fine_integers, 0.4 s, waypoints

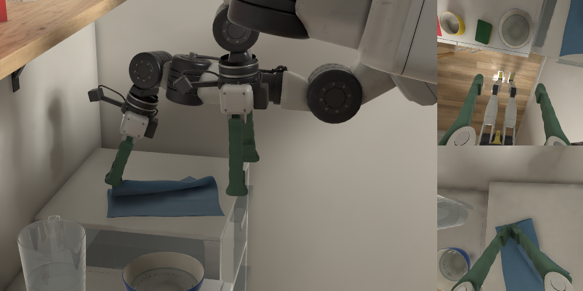R 809 -212 947, 34 8 -94, 22 -98 0, 2. L 509 -1 1082, -6 0 -100, 0 -100 0, 124. Camera 351 1103 1582, 16 -91 -38, -98 -18 1
80902,-21196,94681,-30329,-3325,-5454,186,50857,-56,108182,31384,5,-984,12400

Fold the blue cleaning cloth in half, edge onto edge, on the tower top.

80917,-20339,93385,-30312,-3331,-5466,544,50852,-53,108164,31383,5,-990,12400
